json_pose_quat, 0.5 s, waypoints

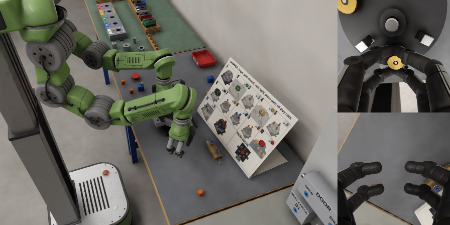R 424 -399 123, 0 0 -100, 76 65 0, 29, tips 18 -23 130, 18 23 131, -18 23 131, -18 -23 130. L 450 -147 98, 0 0 -100, -14 -99 0, 0, tips 19 5 145, 18 -6 145, -18 -4 144, -18 6 146. Base. Camera 134 -1057 1012, 25 67 -70, 94 -35 -1
{"right": {"position": [0.424, -0.399, 0.123], "rotation": [0.001, -0.418, -0.908, 0.000], "gripper": 0.029, "thumb": [0.018, -0.023, 0.130], "index": [0.018, 0.023, 0.131], "middle": [-0.018, 0.023, 0.131], "ring": [-0.018, -0.023, 0.130]}, "left": {"position": [0.450, -0.147, 0.098], "rotation": [0.001, -0.998, 0.069, 0.001], "gripper": 0.000, "thumb": [0.019, 0.005, 0.145], "index": [0.018, -0.006, 0.145], "middle": [-0.018, -0.004, 0.144], "ring": [-0.018, 0.006, 0.146]}, "base": [0.000, 0.000, 0.000]}

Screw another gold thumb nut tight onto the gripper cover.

{"right": {"position": [0.425, -0.399, 0.123], "gripper": 0.030, "thumb": [0.018, -0.023, 0.131], "ring": [-0.018, -0.022, 0.131]}, "left": {"position": [0.451, -0.148, 0.098], "rotation": [0.000, -0.893, -0.449, 0.000], "gripper": 0.017, "thumb": [0.019, 0.016, 0.146], "index": [0.018, -0.015, 0.146], "middle": [-0.018, -0.017, 0.146], "ring": [-0.018, 0.018, 0.147]}}
